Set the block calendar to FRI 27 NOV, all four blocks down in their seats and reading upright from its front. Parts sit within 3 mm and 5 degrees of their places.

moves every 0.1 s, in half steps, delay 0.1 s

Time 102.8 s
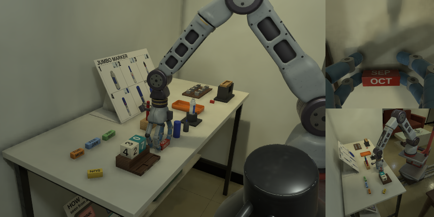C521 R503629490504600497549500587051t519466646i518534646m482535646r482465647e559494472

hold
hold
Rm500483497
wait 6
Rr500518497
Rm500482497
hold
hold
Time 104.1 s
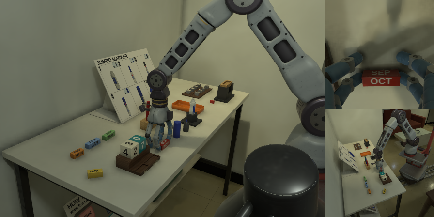C521 R503629490504600497549500587051t519466646i518534646m482535647r482465647e559494472

hold
hold
Rt500496501i500504501m500485498r500514498
Rt500492500i500507500m500490498r500510498
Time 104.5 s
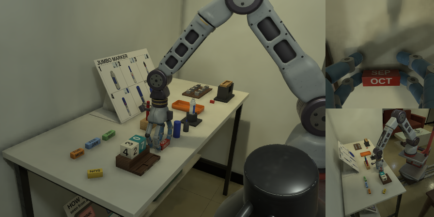C521 R503629490504600497549500587051t519466646i518534646m482535647r482466647e559494472

Rt500490500i500512500m500495499r500505499
Rt500489500i500516500m500501500r500499500
Rt500490500i500518499m500506500r500493500
Ri500516499m500508501r500491501
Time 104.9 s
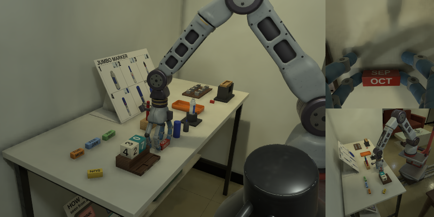C521 R503629490504600497549500587076t519454647i518546647m482537647r482464647e559494472

Ri500511499m500510500r500489500
Ri500501500m500510500r500490500
Ri500494500m500508499r500493499
Ri500493501
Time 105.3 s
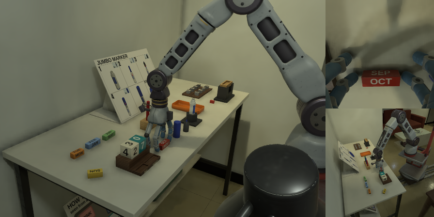C521 R503629490504600497549500587092t519450647i518557646m482547647r482452647e559494472

Rr500498500
hold
R500492500i500497500
R498476500
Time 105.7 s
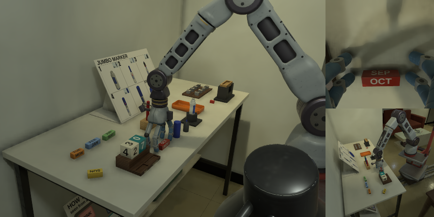C521 R503629490504600498549500587087t519450647i518553647m482551646r482449647e559494472

R511468494502500502500i500499500
R531472482505500509500
R544484474506500513500
R542498474506500511500
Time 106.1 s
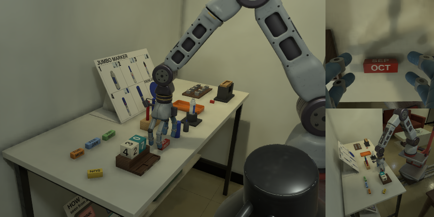C521 R508623487499600500549500587085t519450647i518551647m482551646r482449647e567488469

R531506482505500507500
hold
hold
hold
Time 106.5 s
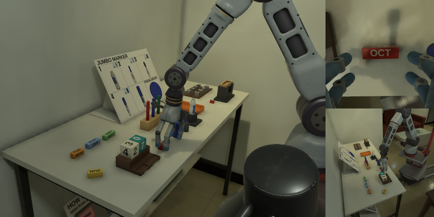C521 R511624484495600503549500587085t519450647i518551647m482551646r482449647e570486467

R500510502t500503500i500496500m500496500r500503500
R499520504500498500500t500505500i500495500m500495500r500505500
R499524504i500495500m500495500
R500520502i500496500m500496500r500505500
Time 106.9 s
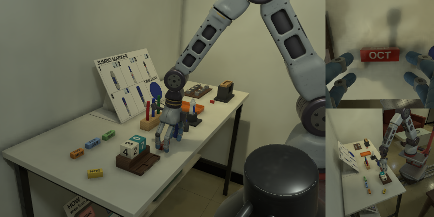C521 R511627485496600503548500587077t519454647i518547646m482547646r482453647e567487468

R500512500i500497500r500503500
Rt500501500
Rt499500500i500496500m500496500r500504500
Rt500506500i500488499m500487499r500512499
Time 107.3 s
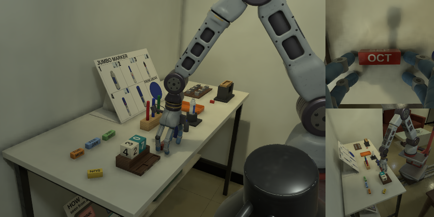C521 R511629485496600503548500587074t519455647i518544646m482545646r482456647e566488468

Rt500502500i500498500m500498500r500502500
Rt500505500i500498500m500498500r500502500
Rt500505500i500498500m500498500r500502500
Ri500495500m500495500r500505500
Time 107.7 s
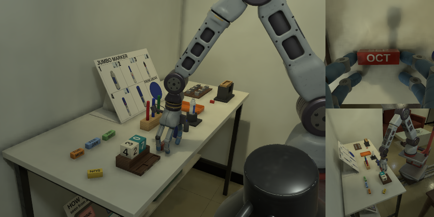C521 R511629485496600503548500587062t518460647i518539646m482538646r482461647e566488468

Rt500505500
Rt500506499i500492499m500493499r500508499
Rt500518496i500475494m500477494r500523494
Rt500527492i500461487m500465488r500536487
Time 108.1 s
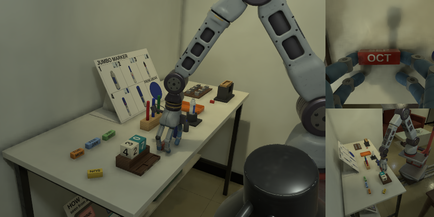C521 R511629485496600503548500587057t518463646i518536646m482528645r482473645e566488468

R500496498t500523494i500466490m500476492r500524492
R496480489t500516497i500476494m500498500r500502500
R490462474t500511498i500482496m500514506r500486506
R478458442t500508499i500487498m500517506r500482506
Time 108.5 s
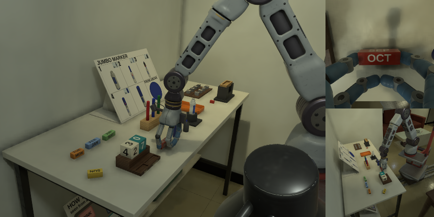C521 R511626483496600503548500587056t518464646i518536646m482509640r482491640e567487467

R468466414t500505500i500491499m500516505r500484505
R460480397500502500500t500504500i500494500m500512503r500488503
R462492397t500503500i500496500m500509502r500491502
R471512421500500500500t500502500i500497500m500506501r500493501
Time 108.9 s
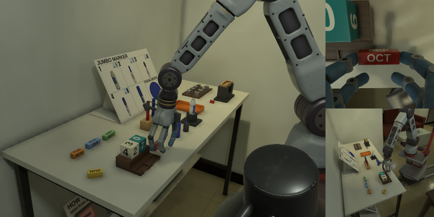C521 R503620463495600503549499587058t518462647i518537647m482529646r482472646e568485456

R483524453t500503499i500495499m500503500r500497500
R491522478t500507499i500491499m500497499r500503499
Rt500510499i500486498m500491498r500510498
Rt500512498i500483496m500489497r500512497
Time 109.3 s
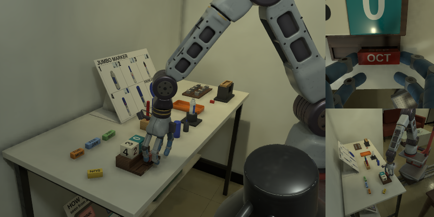C521 R500623456496600503549499587057t518463646i518536647m482528645r482472645e564488453

Rt500510498i500484497m500493498r500507498
Rt500506499i500490498m500502500r500497500
R498504502t500504499i500493499m500508502r500492502
R495510503t500503499i500496499m500509502r500491502
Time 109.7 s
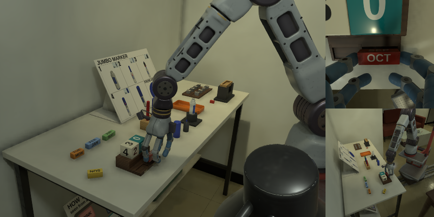C521 R500623456495600503549500587057t518462646i518536646m482523644r482477644e564488453

R495512503498498500500t500503500i500497500m500507502r500493502
R500508502t500506500i500493499m500501500r500499500
R500506500t500509499i500488498m500494499r500506499
R502506500t500511498i500484497m500490497r500510497
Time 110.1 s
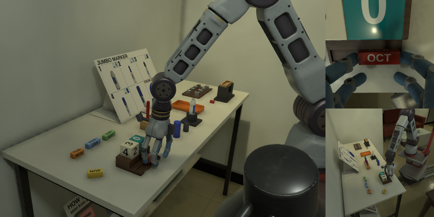C521 R500626457496600502548500588058t518463647i518537646m482529646r482471646e562489453

R502504498t500510498m500492498r500508498
R502504498t500511499
R502502498t500509499i500488498m500502501r500498501
R504502499t500506500i500490499m500505502r500495502
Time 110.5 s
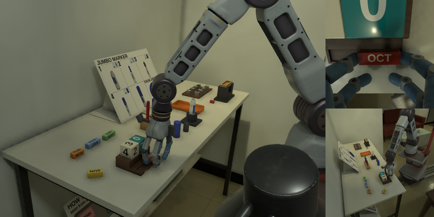C521 R500626457495600502548500588057t518463646i518536646m482522644r482479644e562489453

Rt500505500i500492500m500506502r500493502
Rt500504500i500493500m500506502
R498504500i500494500m500505501r500495501
R496504501t500503500
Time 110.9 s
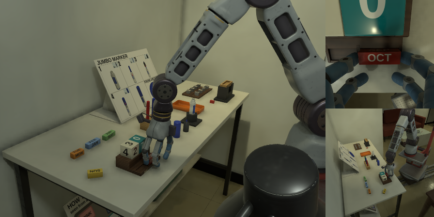C521 R500626457495600502548500588058t518463647i518537647m482529646r482472646e562489453

hold
Rt500504499i500492499m500499500r500501500
Rt500506499i500489498m500497499r500503499
Rt500507499i500488498m500496499r500504499
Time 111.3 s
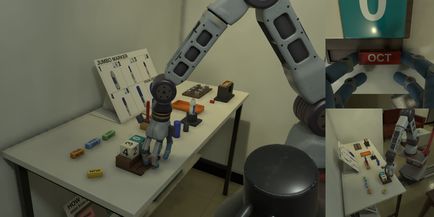C521 R500627457496600502548500588058t518463647i518537647m482529646r482471646e562489453

Rt500505499i500492499m500498499r500502499
Rt500502500i500498500m500501501r500499501
Rt500499500i500501500m500503501r500497501
Rm500503501r500497501
Rt500499500i500501500m500503500r500497500
Rt500499500i500501500m500503500r500497500
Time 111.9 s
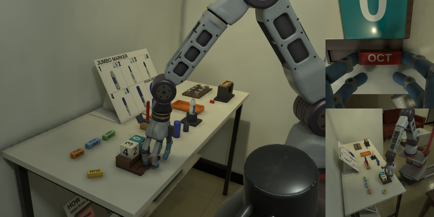C521 R500627457496600502548500588060t518462647i518539647m482529646r482471646e562490453

Rt500497500i500503500m500504500r500496500
Rt500493500i500506500m500509500r500491500
Rt500491500i500509500m500514500r500486500
Rt500490500i500511500m500515500r500484500
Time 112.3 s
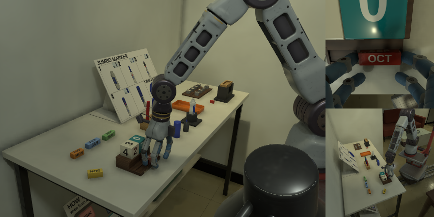C521 R500627457496600502548500588067t518459647i518541647m482534646r482466646e562490453

Rt500492500i500509500m500512500r500487500
Rt500496500i500504500
Rt500499500r500497500
Ri500499500
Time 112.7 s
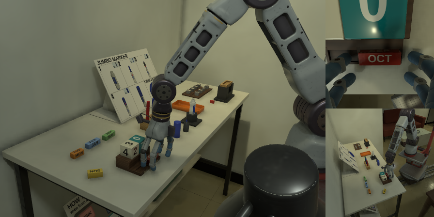C521 R500627457496600502548500588087t518449647i518552647m482550647r482449647e562490453

Rm500501500
hold
R500496500
R502478498
R500454498
R487428494498494500500
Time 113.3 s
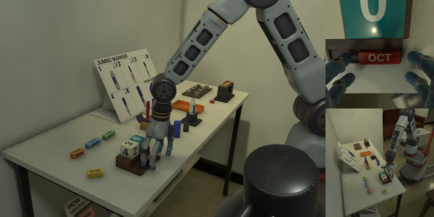C521 R500624457496600502548500588086t518449647i518551647m482551647r482449647e565487453

R468416487496484499500
R445424478494474499500
R427442473492466499500
R418466470492462497500
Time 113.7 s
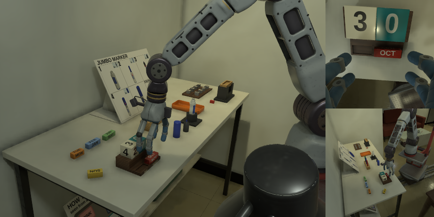C521 R492608453496600499536503593086t518449647i518551647m482551647r482449647e567486452

R416482469490460499500
R416498467490460499500
R416506469490462499500
R416520469490462499500
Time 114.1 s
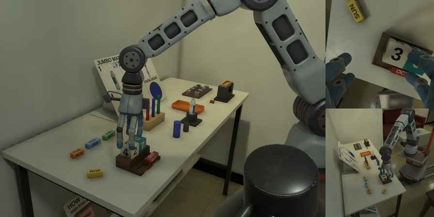C521 R474604446499600491508509599086t518449647i518551647m482551647r482449647e554495451

R415532471490462501500
R419552472492462501500
R427568473492466499500
R450570481494478499500
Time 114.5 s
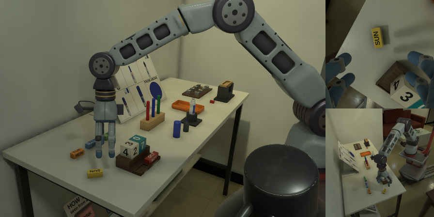C521 R457613440504599485480515597086t518449647i518551647m482551647r482449647e538513450

R473558490496488501500
R490532497
hold
hold
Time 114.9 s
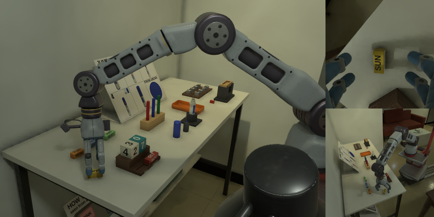C521 R452623438505598483472518594086t518449647i518551647m482551647r482449647e534520450

hold
R502504500t500502500i500499500m500498500r500502500
R502506498t500505500i500495500m500495500r500505500
R503508496t500509500i500492500m500491500r500509500
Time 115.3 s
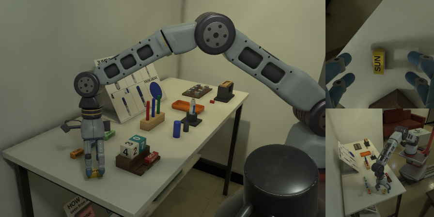C521 R452623438505598483472518594085t518450647i518551647m482550647r482450647e534520450

R503506496t500510500i500489500m500489500r500511500
R503506496t500508500i500489500m500488500r500512500
R503506496t500505500i500488500m500488500r500512500
R502508498t500505500i500488500m500488500r500512500
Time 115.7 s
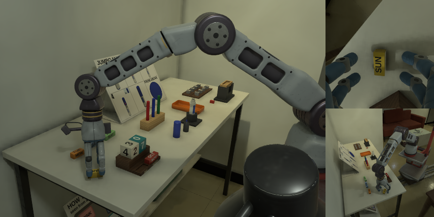C521 R452625437505598483472518594062t518461647i518539647m482538647r482462647e534520449

R500508500t500508500i500488500m500488500r500512500
R500506500t500510500i500489500m500495500r500505500
R500506498t500511500i500495500m500495500r500505500
R500506498t500506500i500496500m500497500r500503500
